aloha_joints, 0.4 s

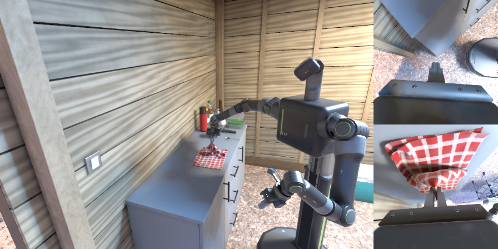R joints -26 78 66 138 -66 77, 315 -629 97, 43 52 -74, -75 66 3, 7. L joints 20 18 115 50 -107 -66, 497 175 160, 25 -49 -83, -96 1 -29, 0. Torso joints 802. Camera 1047 769 830, -33 -88 -34, -93 37 -6
[0.356, 0.310, 2.016, 0.869, -1.873, -1.146, 0.00, -0.459, 1.356, 1.151, 2.412, -1.158, 1.337, 0.06, 0.802]

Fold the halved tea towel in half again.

[0.356, 0.311, 2.015, 0.869, -1.872, -1.146, 0.00, -0.404, 1.276, 1.040, 2.395, -1.219, 1.253, 0.07, 0.802]
